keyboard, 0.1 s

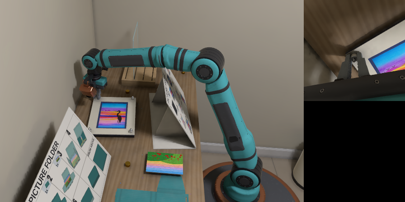R -247 965 1265, 0 100 1, 95 0 -31, 15. Base. Camera 1001, 3 61 79, 100 -4 0

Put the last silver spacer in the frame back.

> z15
